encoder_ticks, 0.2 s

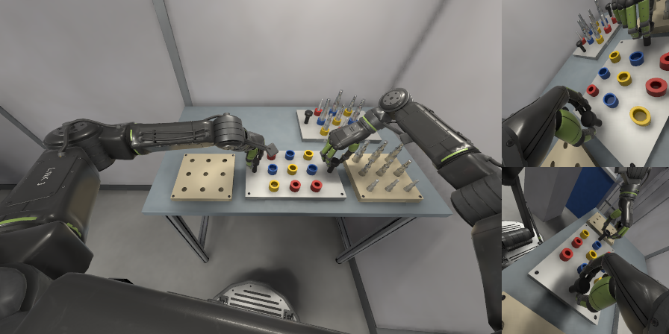R joints 74 31 -69 54 108 -90 -86, 553 -189 81, -1 0 -100, -29 96 0, 29, tips 14 24 124, 24 68 126, 6 68 125, -10 40 66, -21 39 59. L joints 77 37 -86 110 46 -69 62, 506 77 82, 1 -1 -100, -96 29 -1, 31, tips 15 -22 124, 24 -68 126, 6 -67 125, -10 -40 66, -21 -39 60. Torso joints 436. Base. Camera 100 14 550, 62 12 -77, 18 -98 0
2891,2399,1268,2657,3278,1024,1070,29,14,24,124,24,68,126,6,68,125,-10,40,66,-21,39,59,2919,2473,1066,3300,2570,1262,2751,31,15,-22,124,24,-68,126,6,-67,125,-10,-40,66,-21,-39,60,436,0,0,2048

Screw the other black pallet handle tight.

2863,2476,1268,2791,3263,1160,1264,12,16,43,119,23,59,123,6,61,122,-10,40,63,-20,39,56,2946,2505,1036,3271,2681,1398,2532,12,16,-39,120,23,-60,123,6,-61,122,-10,-40,63,-20,-39,57,437,0,0,2048
